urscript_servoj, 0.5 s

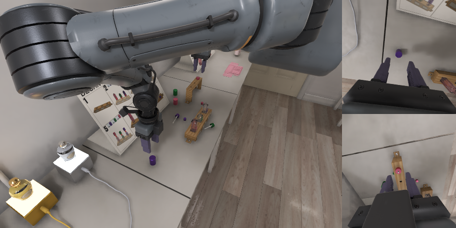R joints 87 64 -117 116 -64 -14 -131, 364 -334 944, 0 0 -100, -100 0 0, 36. L joints 86 50 -124 122 -58 -21 -23, 323 246 913, 0 0 -100, 1 -100 0, 46. Torso joints 617. Camera 46 624 1440, 35 -68 -64, -89 -46 0
servoj([1.5219, 1.1191, -2.0374, 2.0320, -1.1135, -0.2376, -2.2791]) # right
rq_move(158) # right
servoj([1.4946, 0.8727, -2.1637, 2.1260, -1.0164, -0.3680, -0.4029]) # left
rq_move(131) # left
set_torso([0.617])

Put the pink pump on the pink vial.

servoj([1.4584, 1.0705, -2.0916, 1.9515, -1.0031, -0.2683, -2.3241]) # right
servoj([1.4986, 0.8746, -2.1625, 2.1299, -1.0201, -0.3657, -0.4004]) # left
set_torso([0.615])
